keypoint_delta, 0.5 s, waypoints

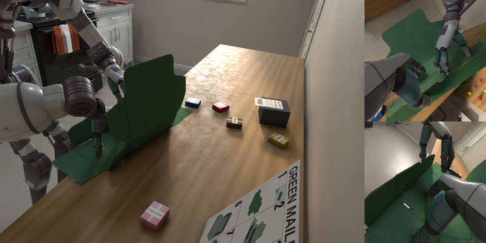R -205 545 735, 7 100 -1, 45 -2 89, 115, tips 23 -10 151, 29 121 156, 6 130 155. L -187 498 913, 31 90 -30, -65 43 62, 77, tips 17 -28 154, 33 -127 155, 3 -125 159. Base. Camera 1416, 4 52 85, 100 -7 0

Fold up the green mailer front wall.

R516509491465500513471500520t503501501i501503499m500500500 L498489464482506518517501508t500517500i500498499m500500500 B500500500
